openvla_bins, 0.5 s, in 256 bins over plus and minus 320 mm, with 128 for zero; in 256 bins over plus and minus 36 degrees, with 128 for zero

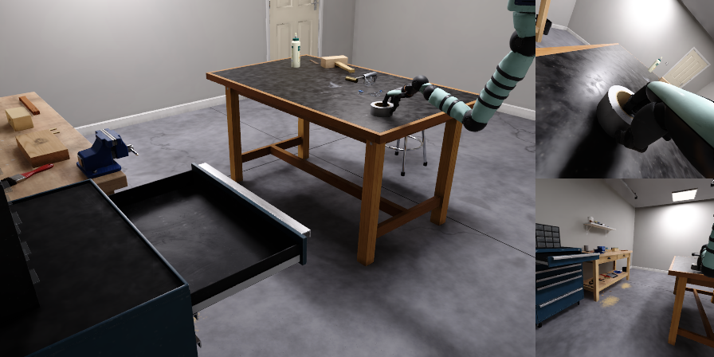R 617 -350 2348, -12 77 63, -52 -59 62, 20, tips 14 30 124, 22 64 125, 5 65 125, -12 43 56, -28 40 51. Base. Camera 1629, -2 -89 -45

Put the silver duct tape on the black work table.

131 104 111 147 122 139 128 128 124 128 129 132 128 128 132 128 128 127 132 128 127 131 128 128 128
